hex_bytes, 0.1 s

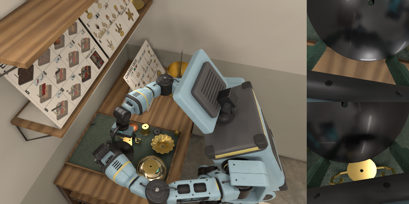R -182 1192 779, -5 98 -18, -95 0 30, 110. L -229 1193 627, 6 98 18, 95 0 -30, 110. Base. Camera 1274, -1 74 67, 100 1 0

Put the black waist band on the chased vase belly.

8027EF7D980080080000F80F8117DC800800800014800800800
